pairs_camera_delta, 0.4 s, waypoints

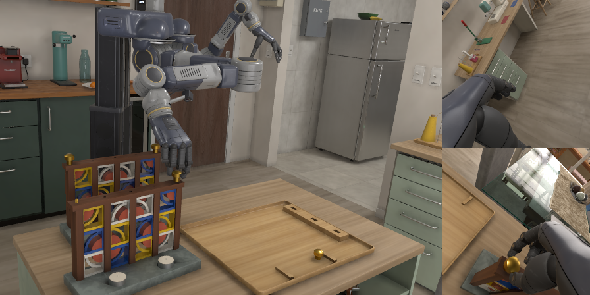R -110 60 1086, -7 96 29, 64 26 -73, 6, tips 6 32 125, 24 63 126, 7 44 77, -10 40 68, -21 39 61. L 188 -383 1904, -8 96 28, -99 -10 6, 96, tips 15 12 123, 21 -106 124, 4 -106 125, -13 -107 122, -28 -104 102. Base. Camera 604, 7 -96 -28

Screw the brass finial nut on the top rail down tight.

R: position x=+0 y=+0 z=+0 rotation rx=+0.0 ry=+0.0 rz=+0.0 grip=-6 thumb thumb_x=+13 thumb_y=+10 thumb_z=-4 index index_x=-7 index_y=-9 index_z=-3 middle middle_x=+0 middle_y=+0 middle_z=+0 ring ring_x=+0 ring_y=+0 ring_z=+0 little little_x=+0 little_y=+0 little_z=+0 | L: position x=+0 y=+0 z=+0 | base forward=+0 left=+0 turn_left=+0.0
